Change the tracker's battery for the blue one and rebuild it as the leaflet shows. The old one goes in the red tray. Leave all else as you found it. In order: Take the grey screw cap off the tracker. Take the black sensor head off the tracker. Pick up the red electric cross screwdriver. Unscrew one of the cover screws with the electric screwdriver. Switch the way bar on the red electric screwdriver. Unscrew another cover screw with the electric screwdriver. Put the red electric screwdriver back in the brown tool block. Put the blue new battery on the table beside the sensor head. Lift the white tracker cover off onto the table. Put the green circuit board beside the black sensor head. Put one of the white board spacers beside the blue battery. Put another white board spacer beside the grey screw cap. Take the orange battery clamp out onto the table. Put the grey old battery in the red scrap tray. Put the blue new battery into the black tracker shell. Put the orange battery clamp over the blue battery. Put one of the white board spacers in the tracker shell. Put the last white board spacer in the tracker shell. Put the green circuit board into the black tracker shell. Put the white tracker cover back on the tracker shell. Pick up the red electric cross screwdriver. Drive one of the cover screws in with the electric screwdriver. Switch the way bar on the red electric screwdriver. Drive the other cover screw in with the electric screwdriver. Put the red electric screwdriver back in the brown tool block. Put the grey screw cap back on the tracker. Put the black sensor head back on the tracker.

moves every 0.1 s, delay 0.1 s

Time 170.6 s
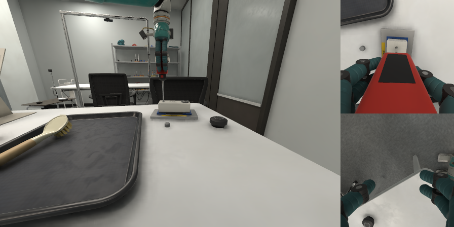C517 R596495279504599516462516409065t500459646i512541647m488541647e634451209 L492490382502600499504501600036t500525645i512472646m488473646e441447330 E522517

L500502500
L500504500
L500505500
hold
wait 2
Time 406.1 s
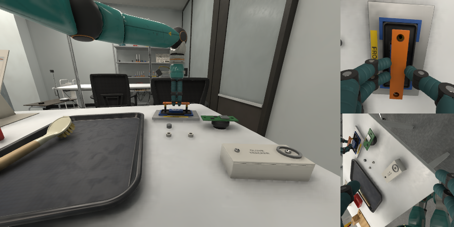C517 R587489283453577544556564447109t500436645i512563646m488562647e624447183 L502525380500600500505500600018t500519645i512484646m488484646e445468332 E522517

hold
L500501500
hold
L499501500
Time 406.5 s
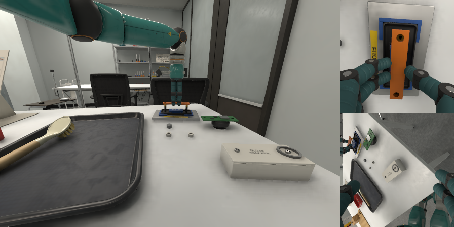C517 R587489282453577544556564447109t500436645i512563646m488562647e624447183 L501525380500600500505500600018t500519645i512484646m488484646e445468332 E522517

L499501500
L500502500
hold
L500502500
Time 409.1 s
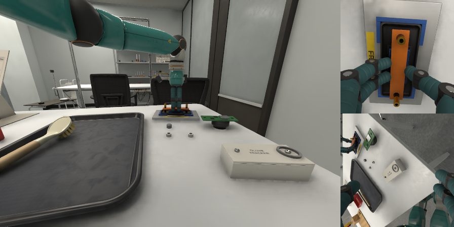C517 R587489282453577544556564447109t500436645i512563646m488562647e624447183 L501530380500600500505500600018t500519645i512484647m488484646e445470332 E522517

hold
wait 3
Lt500496499i500502499m500502499
Lt500501500i500501500m500501500
Lt500502500i500498500m500498500
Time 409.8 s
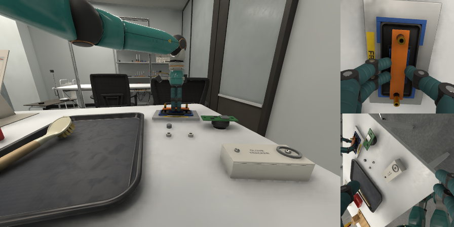C517 R587489282453577544556564447109t500436645i512563646m488562647e624447183 L501530380500600500505500600019t500520645i512484647m488484646e444470332 E522517

Lt500503500i500497500m500497500
hold
Li500496500m500497500
Lt500499500
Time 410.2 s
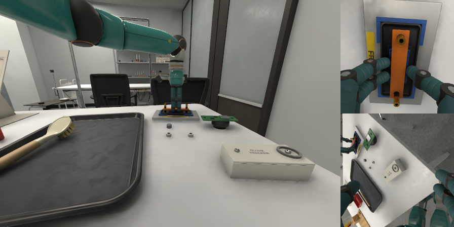C517 R587489282453577544556564447109t500436645i512563646m488562647e624447183 L501530380500600500505500600025t500523645i512481647m488481646e444470332 E522517

Lt500499500
Lm500499500
hold
Lt500501500
L500498500
L500494499
L501489496
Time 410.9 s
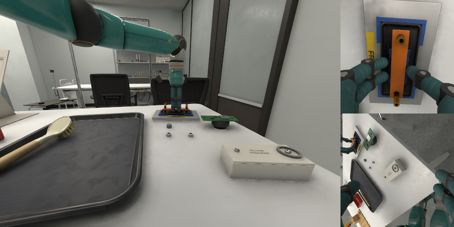C517 R587489283453577544556564447109t500436645i512563646m488562647e624447183 L501530380500600500505500600026t500522645i512479647m488479646e444470332 E522517

L502484492
L504483486
L505487478499501501500
L506493472
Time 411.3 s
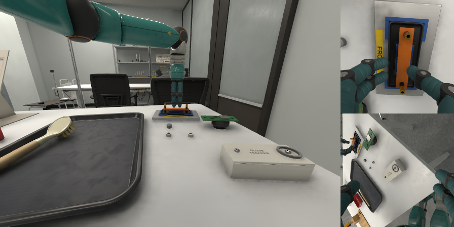C517 R587489282453577544555564447109t500436645i512563646m488562647e624447183 L502523376500600500505500600027t500523645i512479647m488479646e441467332 E522517

L507498469
L507501467
L508502466
L508503466m500499500
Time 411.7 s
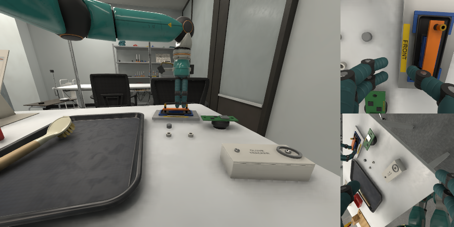C517 R587489282453577544555564447109t500436645i512563646m488562647e624447183 L505523362499600500506500600027t500523645i512479647m488479646e437467332 E522517

L508504466
L508504467
L508505467
L507509469
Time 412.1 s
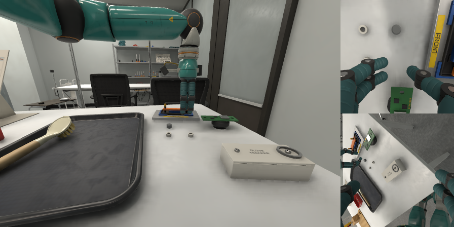C517 R587489283453577544555564447109t500436645i512563646m488562647e624447183 L509524347499600500506500600027t500523645i512479647m488478647e436469332 E522517

L505514473
L502517480
L501517487
L500514493
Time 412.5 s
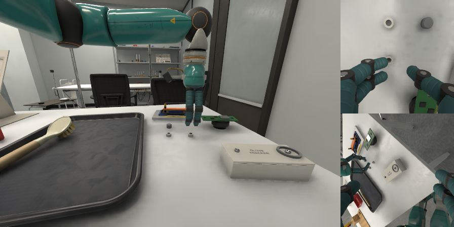C517 R587489283453577544556564447109t500436645i512563646m488562647e624447183 L510530337499600500506500600027t500523645i512479647m488478647e436472331 E522517

L500510496
L500506498
hold
hold
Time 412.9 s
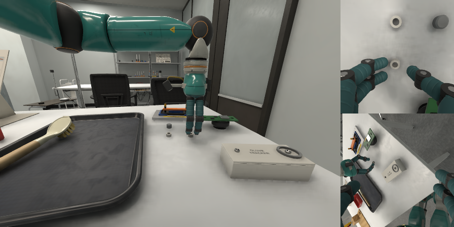C517 R587489282453577544556564447109t500436645i512563646m488562647e624447183 L510534335499600500506501600027t500523645i512479647m488478647e436474331 E522517

hold
L500501500t500499500i500502500m500501500
L500503500t500495499i500504499m500504499
L500505500t500499500i500501500m500501500
L500505500t500496499i500503499m500503499
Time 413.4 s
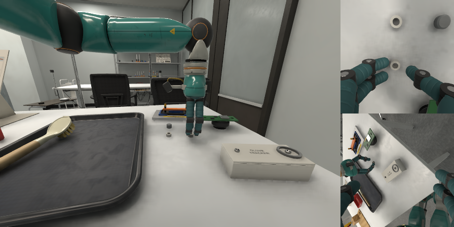C517 R587489282453577544556564447109t500436645i512563646m488562647e624447183 L510535335499600499506501600022t500520645i512481646m488480646e436475331 E522517

L500504500t500499500i500501500m500500501
L500503500t500496499i500503499m500503499
L500503500t500501501i500500501m500501501
L500502500
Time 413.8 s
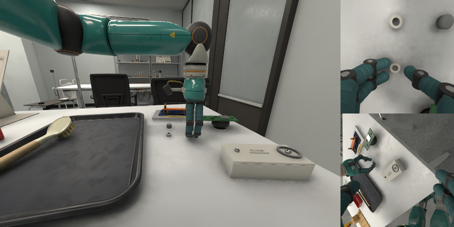C517 R587489282453577544556564447109t500436645i512563646m488562647e624447183 L510537335499600499506501600018t500518645i512483646m488482646e436475331 E522517

L500501500
L500501500
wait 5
Lm500499500
Lm500499499
hold
Lt500495500i500506500m500505500
Lm500504501
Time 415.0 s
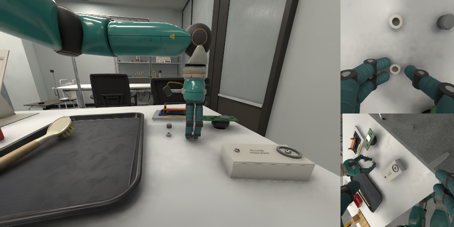C517 R587489282453577544556564447109t500436645i512563646m488562647e624447183 L510537335499600499506501600019t500519646i512483647m488482646e436476331 E522517

Lt500495500i500506500
Lt500495500i500506500m500505500
Lt500495500i500506500m500506500
Lt500495500i500506500m500506500
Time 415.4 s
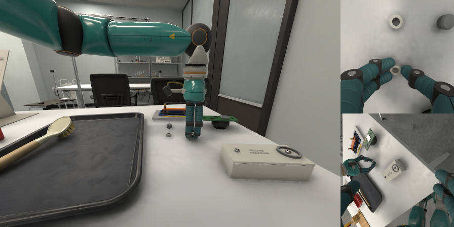C517 R587489282453577544556564447109t500436645i512563646m488562647e624447183 L510537335499600499506501600007t500513646i512490647m488487647e436476331 E522517

Lt500499499i500502499m500502499
Lt500495498i500504498m500503498
L501500500t500494497i500505497m500504498
Lt500493497
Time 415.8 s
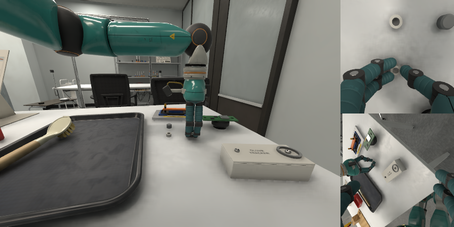C517 R587489283453577544556564447109t500436645i512563646m488562647e624447183 L510537335499600499506501600005t500512646i512491647m488488647e436476331 E522517

hold
Lt500494498
hold
hold
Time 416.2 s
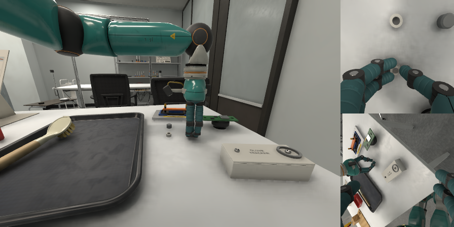C517 R587489283453577544556564447109t500436645i512563646m488562647e624447183 L511537335499600499506501600005t500512646i512491647m488488647e436476331 E522517

hold
L500496501
L500492501500500499500
L500486503
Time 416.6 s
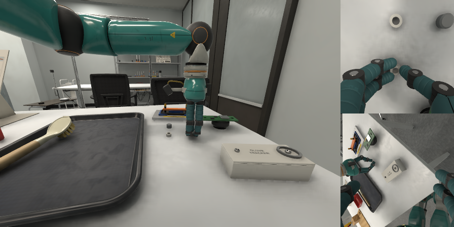C517 R587489282453577544556564447109t500436645i512563646m488562647e624447183 L511535335500600499506501600005t500512646i512491647m488488647e436475331 E522517

L500483505
L500482511
L501482517
L501483522
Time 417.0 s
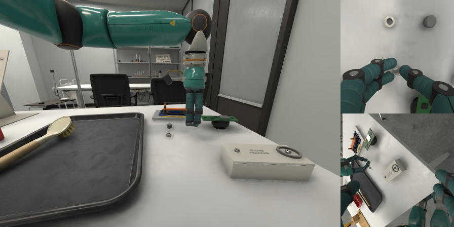C517 R587489283453577544556564447109t500436645i512563646m488562647e624447183 L511528340500600500506500600005t500512646i512491647m488488647e436471332 E522517

L501485525501500500500
L501487527
L500489528
L501491528
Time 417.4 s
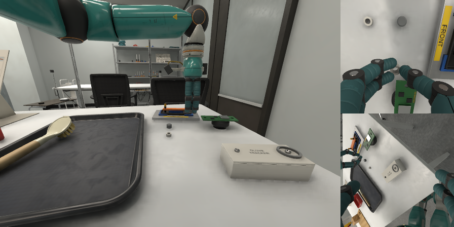C517 R587489282453577544556564447109t500436645i512563646m488562647e624447183 L511522351500600500506500600005t500512646i512491647m488488647e439468332 E522517

L501493528
L501495529
L501497529
L501499529
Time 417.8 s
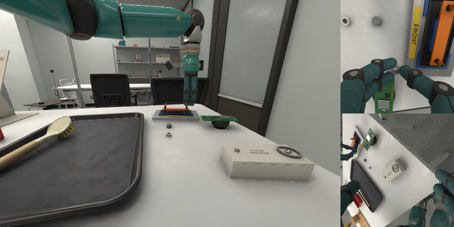C517 R587489282453577544556564447109t500436645i512563646m488562647e624447183 L512519364500600500506500600005t500512646i512491647m488488647e444466332 E522517

L501499529
L502500528
L502502526
L501505520
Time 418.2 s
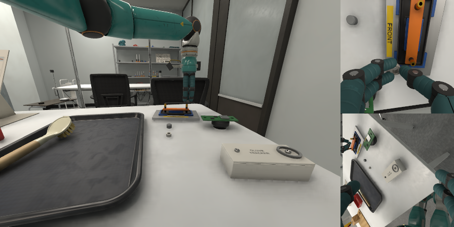C517 R587489282453577544556564447109t500436645i512563646m488562647e624447183 L512520376500600500506500600005t500512646i512491647m488488647e453466331 E522517

L500506515
L500505510
L500503506i500503499m500505498
hold
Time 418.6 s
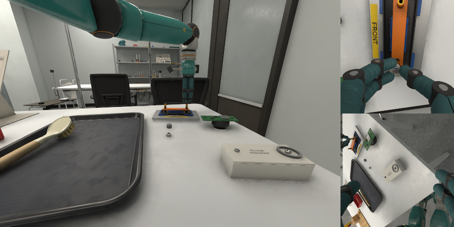C517 R587489282453577544556564447109t500436645i512563646m488562647e624447183 L512522381500600500506500600005t500512646i512491647m488489647e457466330 E522517

hold
hold
L500500500503500500500
L501500499506500500500
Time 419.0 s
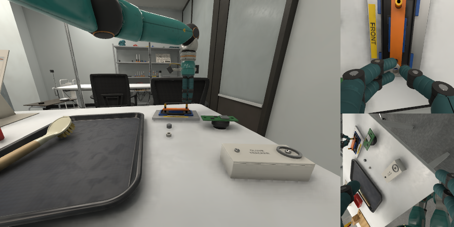C517 R587489283453577544555564447109t500436645i512563646m488562647e624447183 L513522381500600502506498600004t500512646i512491647m488489647e456466330 E522517

L500501498508500500500
L500501498508500499500
L500500499506500499500
L501500499505500500500
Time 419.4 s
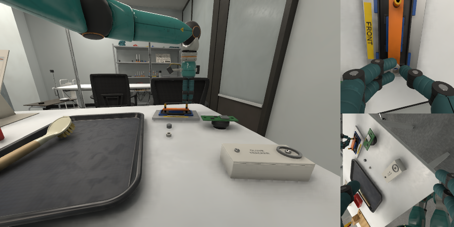C517 R587489282453577544555564447109t500436645i512563646m488562647e624447183 L513522381501599513506487599004t500511646i512491647m488489646e450467331 E522517

L501501499
L499501500
L499501501
hold
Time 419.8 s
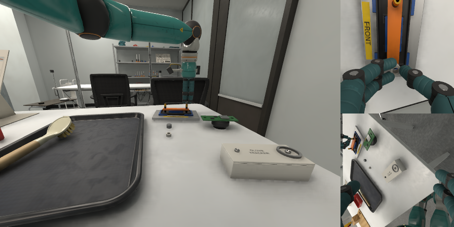C517 R587489283453577544555564447109t500436645i512563646m488562647e623447183 L512522380501599515506485599004t500511646i512491647m488489646e449467331 E522517

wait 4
L500501500
L500502500
L500502500
hold
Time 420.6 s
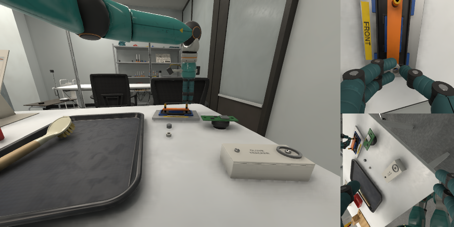C517 R587489282453577544556564447109t500436645i512563646m488562647e624447183 L513523380501599515506485599004t500511646i512491647m488489646e449467331 E522517

L500502500
hold
L501502500
L501502500i500504499
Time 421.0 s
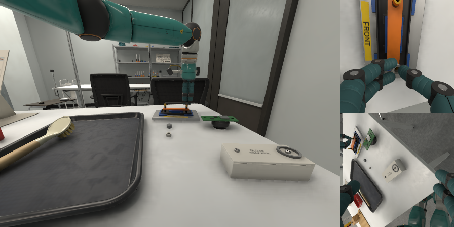C517 R587489282453577544556564447109t500436645i512563646m488562647e624447183 L513523380501599515506485599000t500508644i512493646m488491646e449467331 E522517

L500500500
hold
hold
hold
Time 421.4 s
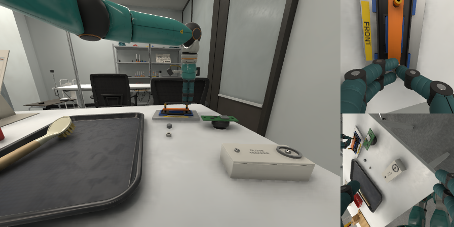C517 R587489283453577544556564447109t500436645i512563646m488562647e624447183 L513523380501599515506485599000t500507644i512494646m488492645e449467331 E522517

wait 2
Lt500501500i500501499m500501500
Lm500500501
hold
L501501499t500501501i500501500
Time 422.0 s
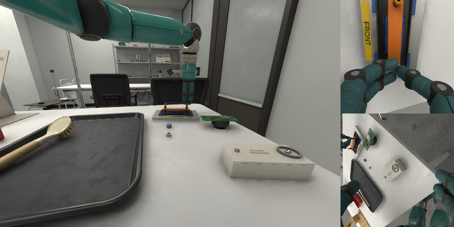C517 R587489283453577544556564447109t500436645i512563646m488562647e624447183 L513523380501599515506485599000t500507644i512493646m488491646e449467331 E522517

L500501499
hold
L500501499
L500502499
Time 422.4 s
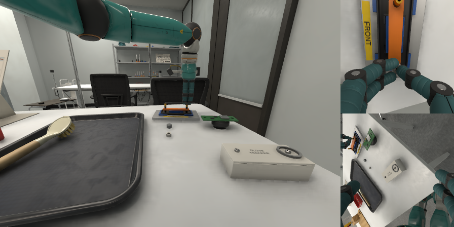C517 R587489282453577544556564447109t500436645i512563646m488562647e624447183 L513523380501599515506485599000t500508644i512494646m488492646e449467331 E522517

hold
L500500500
hold
hold
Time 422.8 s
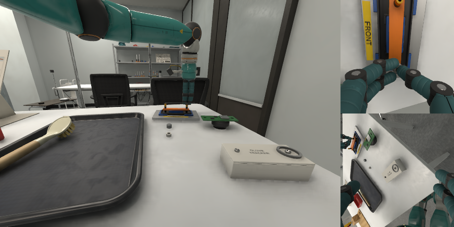C517 R587489283453577544556564447109t500436645i512563646m488562647e624447183 L513523380501599515506485599000t500508645i512494646m488492646e449467331 E522517

hold
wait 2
L500500500
L500499500
L500498500
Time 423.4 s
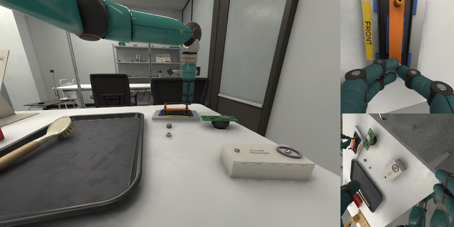C517 R587489283453577544556564447109t500436645i512563646m488562647e624447183 L513523380501599515506485599000t500508645i512494646m488492646e449467331 E522517

L500497500
hold
hold
hold
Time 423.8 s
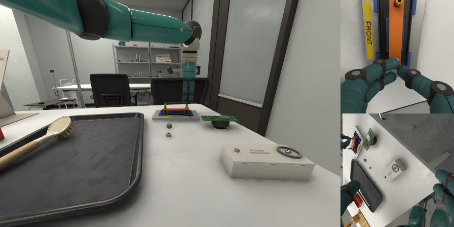C517 R587489282453577544556564447109t500436645i512563646m488562647e624447183 L513522380501599515506485599000t500508645i512494646m488492646e449467331 E522517

L499499497499500500500
L497497493498500500500
L495496488496500500500
L492497483493500500500
L490499478491500500500t500501500i500499500
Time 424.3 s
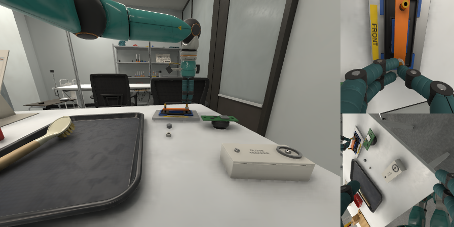C517 R587489282453577544556564447109t500436645i512563646m488562647e623447183 L511521376501599511506489599000t500508645i512494646m488492646e445466332 E522517

L488500474490500501500t500504500i500496500m500497500
L487502470492500501500t500505501i500493501m500496500
L486504468494500500500t500505501m500496500
L486504469t500504500i500494500m500496500
